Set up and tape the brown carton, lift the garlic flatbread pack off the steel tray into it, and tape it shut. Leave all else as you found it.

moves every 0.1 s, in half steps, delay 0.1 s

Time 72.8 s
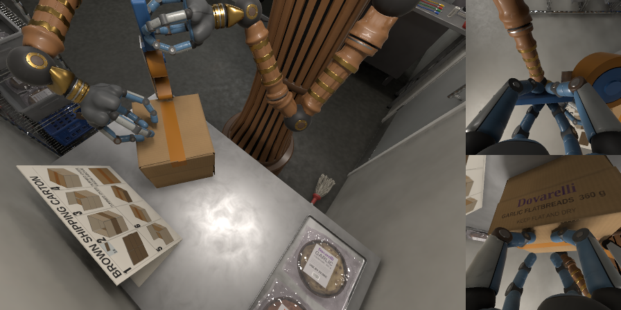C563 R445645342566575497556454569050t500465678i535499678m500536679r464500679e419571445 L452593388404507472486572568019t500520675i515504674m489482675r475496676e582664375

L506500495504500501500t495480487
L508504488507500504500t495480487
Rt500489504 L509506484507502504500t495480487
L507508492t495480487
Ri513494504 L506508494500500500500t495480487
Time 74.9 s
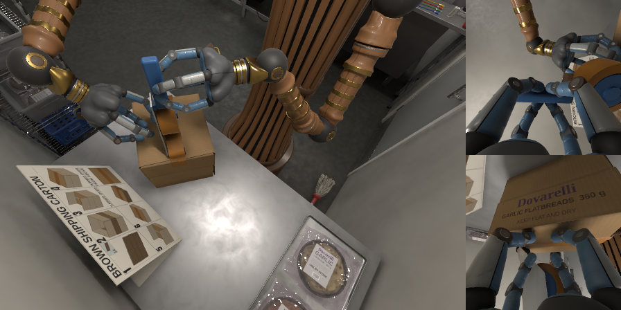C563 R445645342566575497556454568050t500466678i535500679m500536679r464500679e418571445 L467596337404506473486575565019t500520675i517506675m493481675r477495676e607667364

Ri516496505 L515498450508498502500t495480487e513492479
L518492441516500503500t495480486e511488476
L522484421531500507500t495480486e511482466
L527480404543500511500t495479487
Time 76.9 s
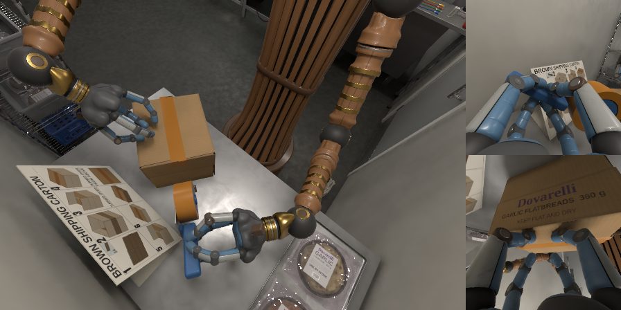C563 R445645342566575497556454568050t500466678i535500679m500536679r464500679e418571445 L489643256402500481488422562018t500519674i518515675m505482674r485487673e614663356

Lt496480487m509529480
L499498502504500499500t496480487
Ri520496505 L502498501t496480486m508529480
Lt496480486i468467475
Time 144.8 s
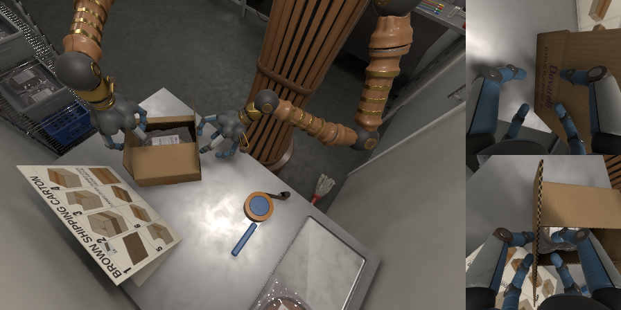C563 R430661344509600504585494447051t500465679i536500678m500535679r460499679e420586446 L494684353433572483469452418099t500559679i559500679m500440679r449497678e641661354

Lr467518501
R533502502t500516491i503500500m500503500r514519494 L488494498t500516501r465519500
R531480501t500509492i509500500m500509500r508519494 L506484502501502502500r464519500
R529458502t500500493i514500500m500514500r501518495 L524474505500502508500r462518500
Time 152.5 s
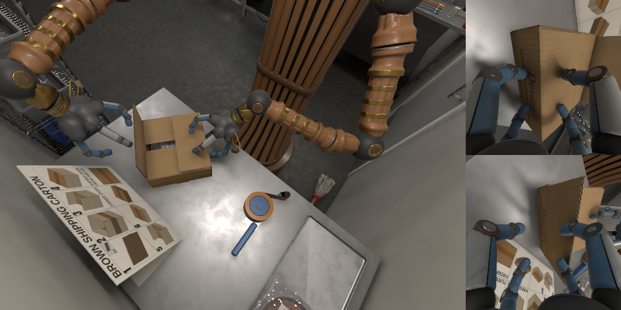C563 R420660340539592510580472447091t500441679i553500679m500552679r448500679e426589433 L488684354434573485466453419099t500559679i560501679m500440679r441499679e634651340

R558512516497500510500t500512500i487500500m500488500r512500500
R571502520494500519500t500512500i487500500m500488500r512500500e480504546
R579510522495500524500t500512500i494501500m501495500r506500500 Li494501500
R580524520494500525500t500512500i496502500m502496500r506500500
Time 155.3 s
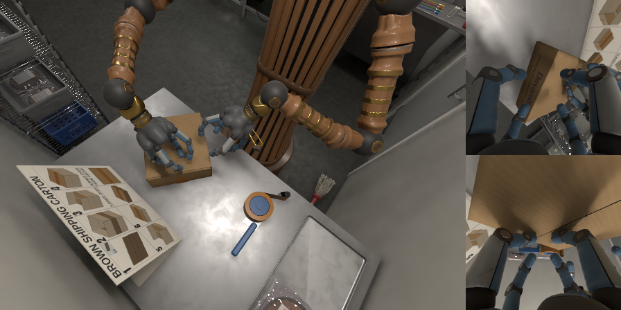C563 R469675329552579467585457531048t500468677i534502678m500536679r464500678e427619457 L504671347442580487502486401099t500559679i559500679m500440679r441500679e639657348

Rt500490504i504495502 L548482454544438493500
Rt500489505 L535490446542436492500
Rt500489505i505495502 L527496439540436491500
Rt500488505 L522500436538434493500
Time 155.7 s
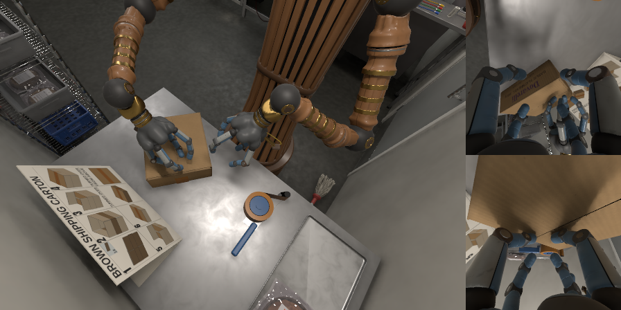C563 R469675329552579467585457531048t500467677i534501678m500536679r464500678e427619456 L512668336452587490548516414099t500559679i559500679m500440679r441500679e634662354

Ri506495502 L519502437536434492500
Rt500487505i506494502 L519502437531434493500
Rt500486505 L519502437530432492500
Ri507494502 L519502437530432492500
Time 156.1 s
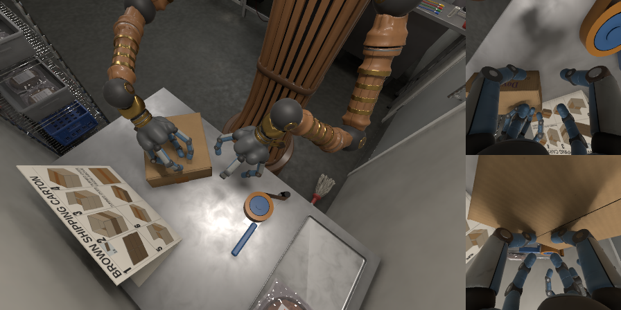C563 R469675329552579467585457531049t500467678i534501678m500536679r464500678e427619457 L517669322462592491585531456099t500559679i559500679m500440679r441500679e627662353

Rt500485505 L517500436528432492500
L517502436526430491500e491466453
Rt500485505i508495502 L517502436524430491500e516444427
Rt500484506 L519502432521430492500e525430418
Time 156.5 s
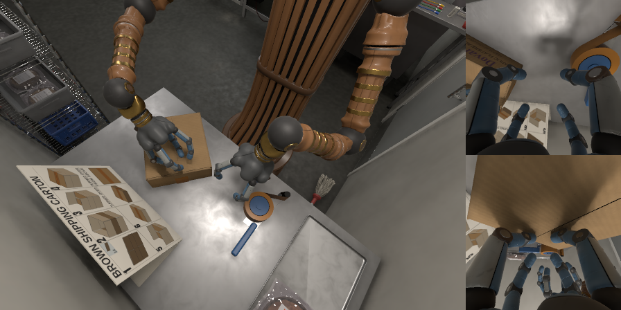C563 R469675329552579467585457531049t500467678i534500678m500536679r464500678e427619457 L521670307473596494595528513099t500559679i559500679m500440679r441500679e625654343

L517502432521430492500e525424420
Ri508495503 L518502434519428491500e521418425
Rt500484506i509495503 L516502434517428491500e514422435
Ri509496503 L516502434516428490500e495444455
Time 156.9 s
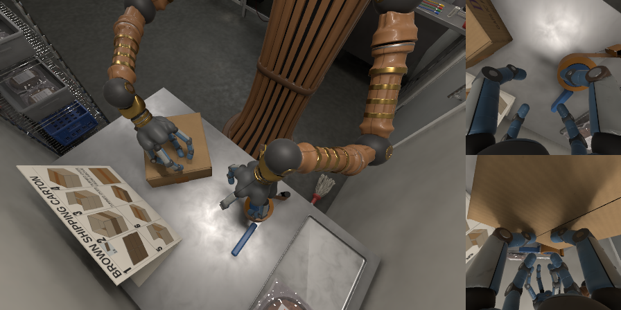C563 R469674329551579467585457531050t500466678i534499678m500536679r464500678e427618457 L525671292483598496574516566099t500559679i559500679m500440679r441500679e629637327

Rt500484505 L516500434514428490500e486452464
L516500436511428491500e479462473
L518502434507428490500e479458473
Ri510497503 L517504436507430490500e477456472
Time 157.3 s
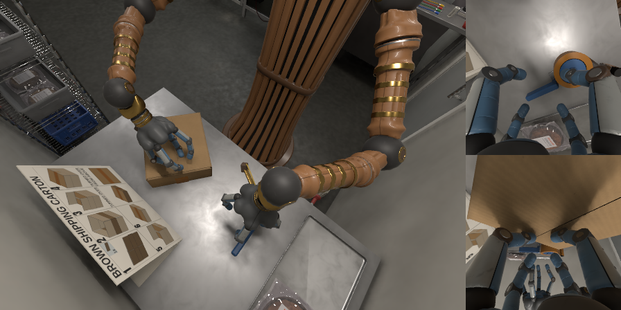C563 R469674329552579467585457531050t500466678i534499678m500536679r464500678e427618457 L529671277493600499527503596099t500559679i559500679m500440679r441500679e626628320

L515500438505432489500e467466479
L511502451503444490500e466480488
L505502476499470496500
Rt500483505
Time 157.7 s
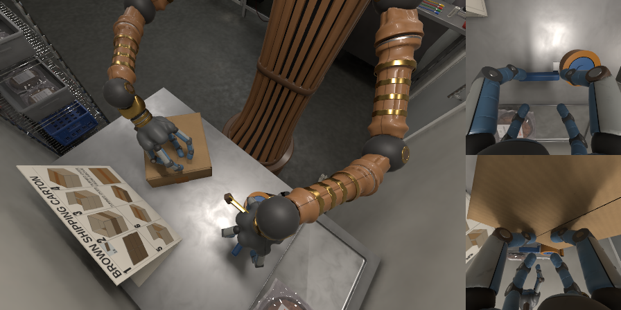C563 R469674329552579467585457531050t500466678i535499678m500536679r464500678e427619457 L531672267500600501487499599099t500559679i559500679m500440679r441500679e621623317

Ri511497504
hold
Ri511498504
hold
Ri512499504 L498500499
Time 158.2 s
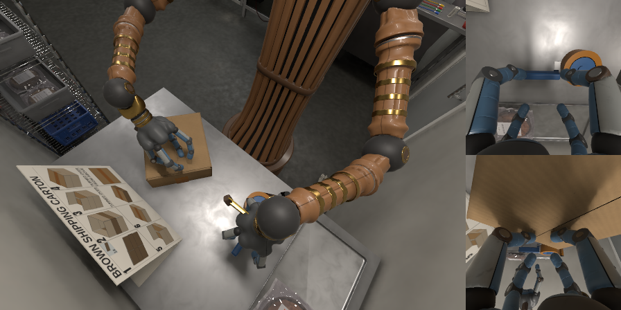C563 R469674329552579468585457531050t500466678i535499678m500536679r464500678e427619457 L531672267500600500487500599099t500559679i559500679m500440679r441500679e621623317

L496500499
L498500499
Ri513499504
Ri513500504
hold
Rt500484505e499492491
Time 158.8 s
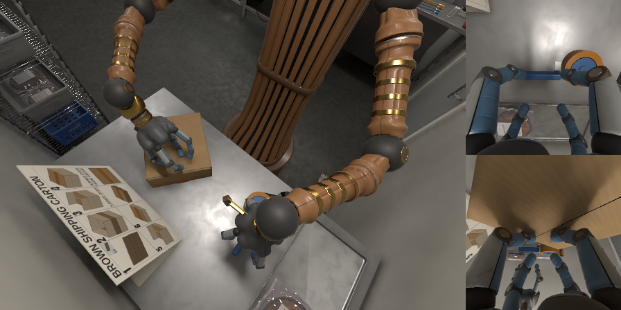C563 R469674329552579468585457531050t500466678i535499678m500536679r464500678e427619457 L531672267500600500487500599099t500559679i559500679m500440679r441500679e620623317

Rt500484506e488470490
Re485460489
Rt500484506i514500505e485458487
Re488458484
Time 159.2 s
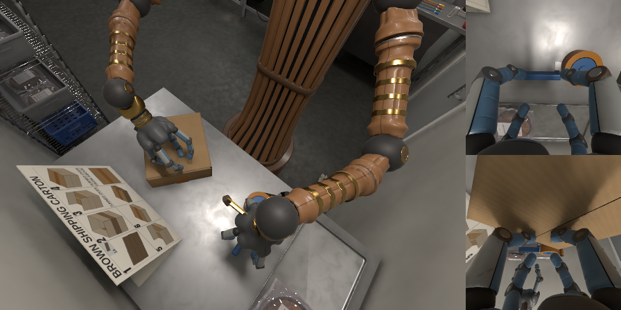C563 R469674329552579467585457531050t500466678i535500678m500536679r464500678e423608456 L531672267500600500487500599099t500559679i559500679m500440679r441500679e620623317

Ri514500505e491458483
Re492458479
Ri515501504e494462479
Re496464478
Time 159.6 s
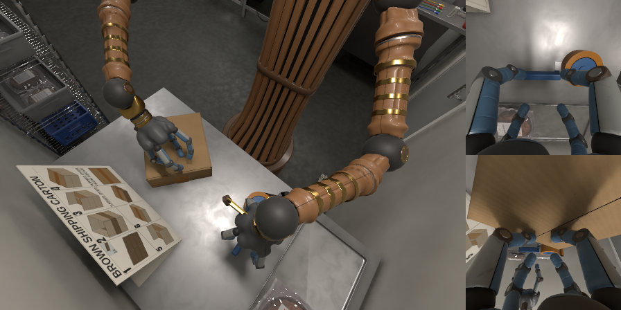C563 R469674329552579467585457531049t500466678i535500679m500536679r464500678e419595453 L531672267500600500487500599099t500559679i559500679m500440679r441500679e620623317

Re499464477
Re502476480
L502500501
Ri515499504
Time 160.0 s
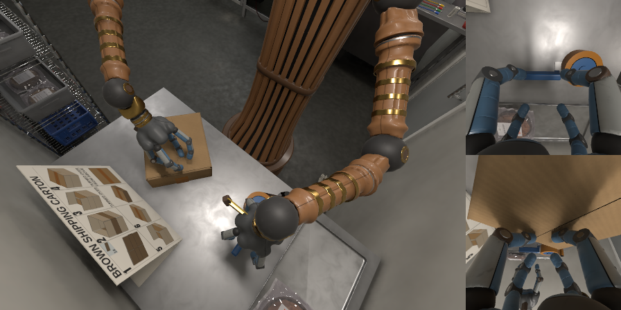C563 R469674329552579467585457531049t500467678i535501679m500536679r464500678e418587451 L531672267500600500487500599099t500559679i559500679m500440679r441500679e621622317

Rt500483505
hold
Ri515499505
L500504500t500496500i497500500m500503500r504500500
Ri515499505 L500524500t500490500i492500500m500509500r509500500
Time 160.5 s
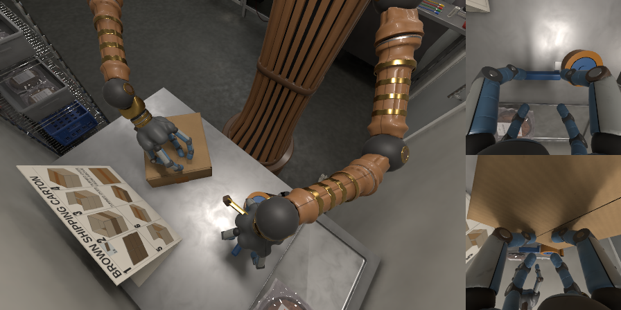C563 R469674329552579468585457531050t500466678i535500679m500536679r464500678e418587451 L531672267500600500487500599098t500559679i559500679m500441679r442500679e621623317

L499546502t500487500i489500500m500512500r513500500
Ri516498505 L498554501500502500500t500487500i489500500m500512500r513500500
L498554501t500494500i489500500m500511500r506500500
Rt500483506 L499550502t500496500i496500501m500505500r505500500
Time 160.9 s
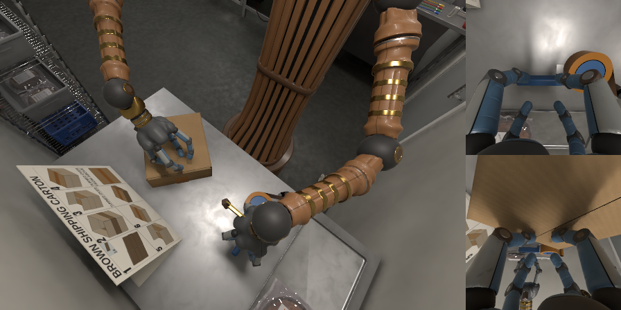C563 R469674329552579468585457531050t500466678i535500679m500536679r464500678e418587451 L530683267500600500488499599070t500544679i547500679m500454679r455500679e619627320

L499548502i496500500m500504500
L499542502t500496499i497500499m500504499r506500499e493508504
L500536500t500492498i491500497m500510497r511500497
Rt500483505 L500532500t500500499i499500500m500501500r501500500
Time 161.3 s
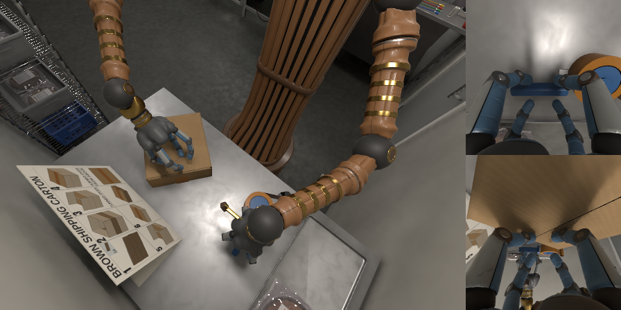C563 R469674329552579468585457531050t500466678i535500679m500536679r464500678e418587451 L530693267500600500488500599060t500540678i541500678m500460678r461500678e619630322

L502530501t500502501r497500501
L502516501t500504501
hold
L500498500
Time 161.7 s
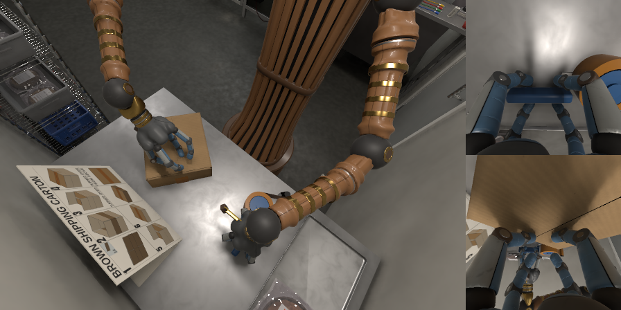C563 R469674329552579468585457531050t500466678i535500679m500536679r464500678e418587451 L530697267500600500488500599063t500542679i542500679m500459679r458500679e619631323

hold
Lt500497500i497500500m500503500r504500500
Lt500491500i492500500m500509500r510500500
Lt500488500i488500500m500512500r513500499
Lt500488500i488500500m500512500r513500499
Lt500488500i488500500m500512500r513500500
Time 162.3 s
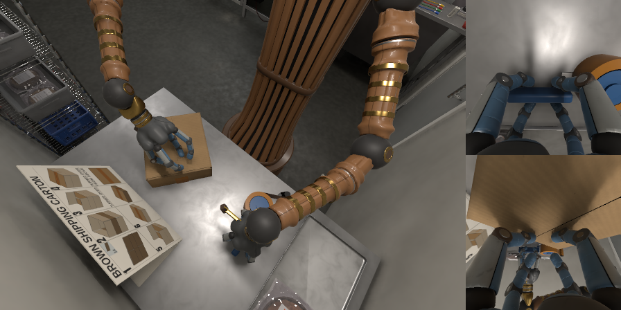C563 R469674329552579468585457531050t500466678i535500679m500536679r464500678e418587451 L530697267500600500488500599045t500532679i534500679m500467679r468500679e619631323

Lt500489500i488500500m500499500r505500500
Lt500496497i493500496m500508496r507501496
Rt500484505i517498505 Lt500488491i481500488m500522487r521502487
Lt500481486i473499480m501535478r533503478
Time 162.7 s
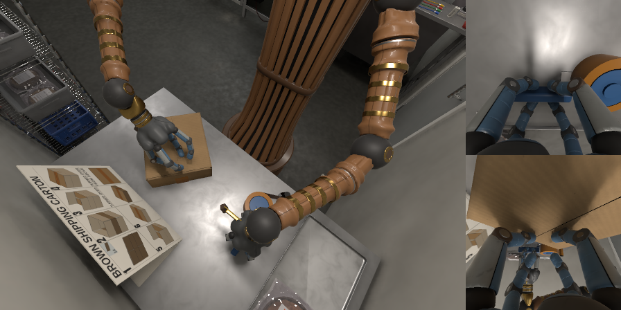C563 R469674329552579468585457531050t500466678i535500679m500536679r464500678e418587451 L530697267500600500488500599033t500525679i525501679m500472679r473498679e619631323

Rt500484506 Li474498483m502530481r530503480
Lt500480488i476494485r528505482
Lt500478486i476491484m509526483r527510482
Lt500477485i474490483m510527482r528512481
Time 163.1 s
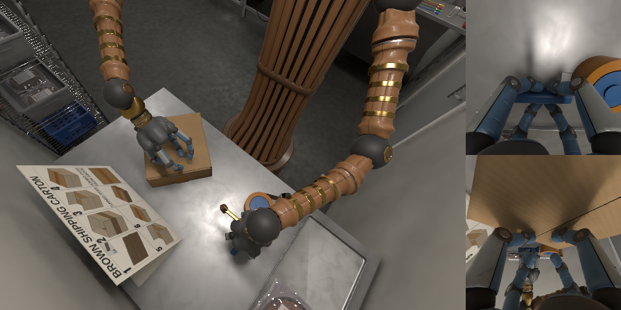C563 R469674329552579468585457531050t500466678i535500679m500536679r464500678e418587451 L530697267500600500488500599023t500523676i519505674m494481674r480493674e618631323

Li474489483
Lm511527482r528514480
Lt499477485i475488483r528515480
Rt500484505
Lt499477485i475486483m513527482r528517480
hold
Ri517497505 L502498501t499476484i474485482r528519479
Lt499476484i474484482m514527482r528520480
hold
Lt499476484i474483482m516527482r528522479
Lt499476484i474482482r528523479
Lt499476484m517527482r528524479
L502484501t498475484i474481482r528525479
L502462501t498475483i474480481m518527481
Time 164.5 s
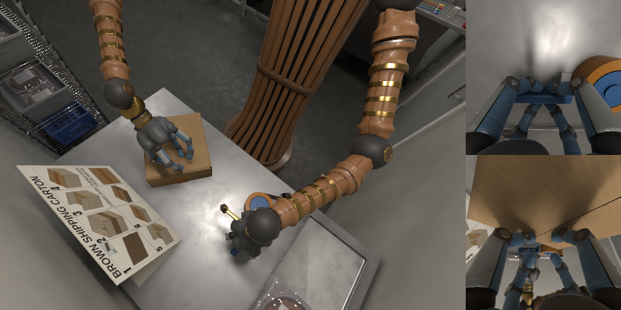C563 R469674329552579468585457531050t500466678i536500679m500536679r464500678e418587451 L530697267500600500488500599023t500523676i519505674m494480674r480494675e619631323

L501440502t498475483m518527482
L501424504t498475482i474479481m519526482r529525478e498468479
L496422513502502501500t498475483
L492434527502504501500t498475483i474478482m520527482
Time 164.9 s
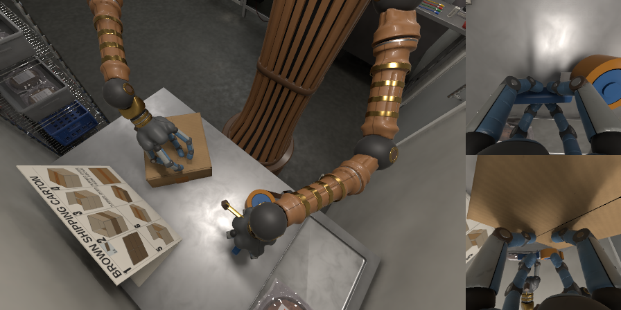C563 R469674329552579468585457531050t500466678i536500679m500536679r464500678e418587451 L530683267499600499488501599023t500523676i519505674m494480674r480494675e621627320

L486454546501506502500t498475482i474477481m520527481
L479468561500508506500t498475482m521527481
L474472578500508508500t498475482i474476481m522527481e509510505
L469466595499510510500t498475483e518496497
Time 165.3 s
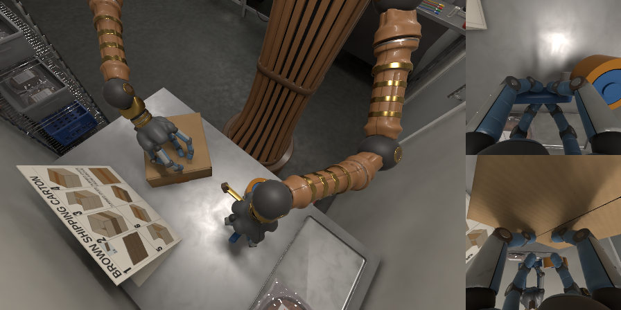C563 R469674329552579468585457531050t500466678i536500679m500536679r464500678e418587451 L526674279494600497493503600023t500523676i519505674m495480674r480494675e624630321

Ri518496505 L463462608498514512500t497475483m523527481e514490494
L462462612496514511500t497475483e509484490
L461462614496514511500t497475482e495494496
L461462614498514512500t497475482m524527480r528525478e482508505
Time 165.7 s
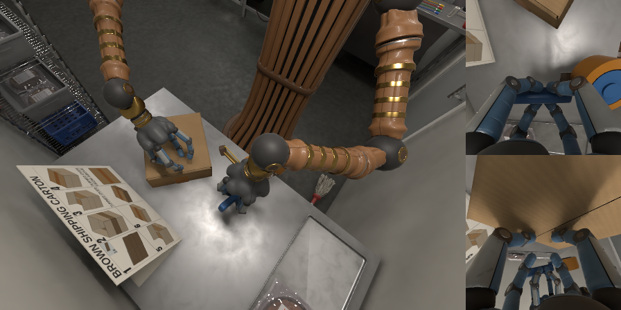C563 R469674329552579468585457531050t500466678i536500679m500536679r464500678e418587451 L517666302483598492503508600023t500523676i519505674m495480674r480494675e627629321

L461462614498514512500t497475482e475512507
L462460612496514511500t497475482m525527480e467510506
L462462610496512511500t497475482e460508507
Rt500485505 L462466612496512513500t497475482e456508507
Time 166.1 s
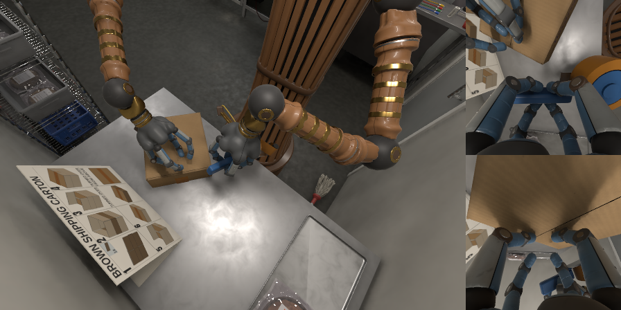C563 R469674329552579468585457531050t500466678i536500679m500536679r464500678e418587451 L508657327472595489512514598023t500522676i519505674m495480674r480494675e621632323

L457466612493512515500t497475482e450508508
L451466611493510517500t497475482e443508510
L448470608492506519500t497475482e440510513
L446472607492506520500t497475482e434510517
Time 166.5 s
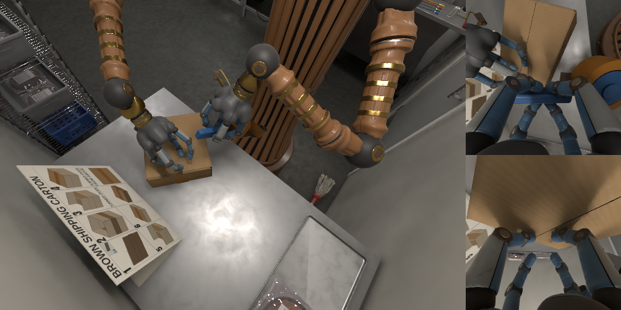C563 R469674329552579468585457531050t500466678i536500679m500536679r464500678e418587451 L497650352459590485517523596023t500522676i519505674m495480674r480494675e609634325

L446472607491506522500t497475482r529525478e431508521
L444472606491506522500t497474482e426504521
L444472606491506522500t497474482e421502526
L446472607490506524500t497474482e420500530
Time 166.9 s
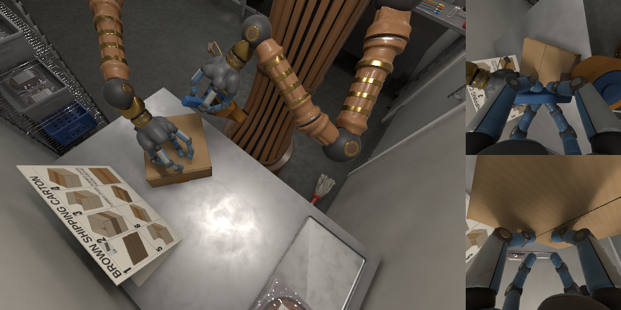C563 R469674329552579468585457531050t500466678i536500679m500536679r464500678e418587451 L484644376443580480515535593023t500522676i519505674m495480674r480494675e591635331

L446472607490506524500t496474482e418496535
L443474604489506524500t496474482i475476482e414492541
L441482603483510522500t496474482e412484540
L441494605472518523500t496474481e418484542
